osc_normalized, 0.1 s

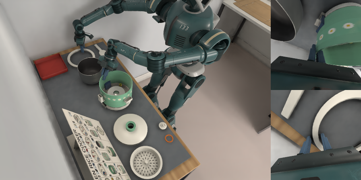R 505 -513 21, 0 0 -100, 50 86 0, 34. L 532 -82 142, 49 21 -85, -40 92 0, 4. Base. Camera 806 659 1046, -35 -50 -79, -86 52 5

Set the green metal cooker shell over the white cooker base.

[0.000, 0.000, 0.000, 0.000, 0.000, 0.000, 0.39, 0.000, -0.001, -0.008, 0.008, 0.001, 0.000, 1.00, 0.000, 0.000, 0.000]
